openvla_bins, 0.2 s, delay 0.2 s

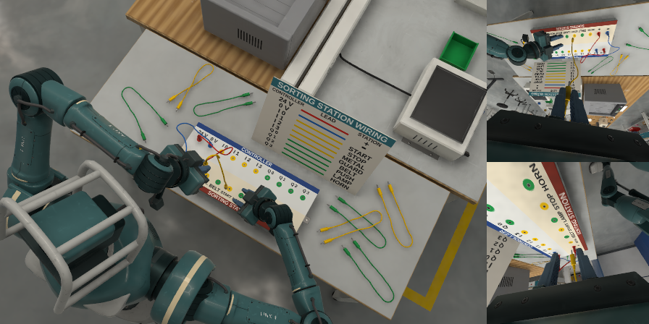R -7 109 1367, -49 -19 85, -65 72 -22, 33. L -97 10 1046, 37 -6 93, -65 -73 21, 10. Base. Camera 1511, 1 -28 -96

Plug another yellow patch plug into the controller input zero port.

117 121 132 128 127 127 76 128 128 128 128 128 128 0 128 128 128
